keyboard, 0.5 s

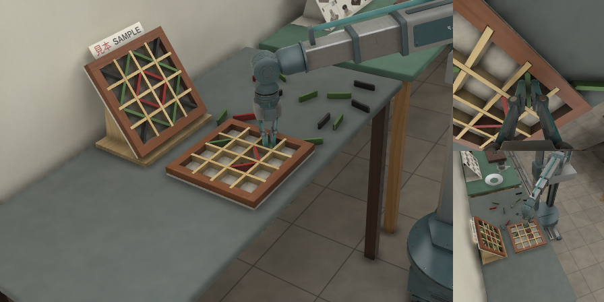R 39 880 1345, -1 100 0, 99 1 13, 8. Camera 910, -5 56 83, 100 9 0

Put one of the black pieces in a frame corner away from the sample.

> d2 r24 w1 e1 z15
